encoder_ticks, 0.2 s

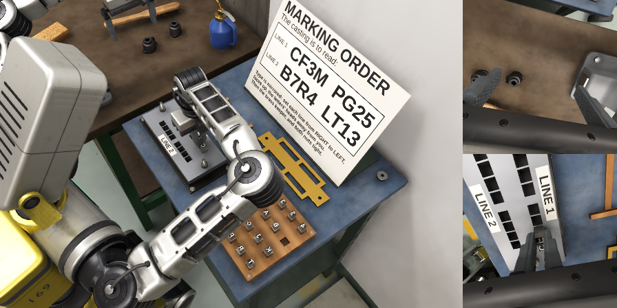R joints 112 16 -103 93 -69 82 -3, 422 -15 54, 0 0 -100, 97 -24 0, 12. L joints 121 43 -109 66 -70 102 -82, 518 322 164, 0 0 -100, -97 23 0, 110. Torso joints 355. Base. Camera 52 -487 912, 38 37 -85, 67 -74 -2
3323,2227,871,3105,1264,2984,2013,12,3430,2532,813,2799,1247,3212,1118,110,355,0,0,2048

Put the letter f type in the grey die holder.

3315,2227,867,3108,1256,2975,2017,0,3430,2532,813,2799,1247,3212,1118,110,355,0,0,2048
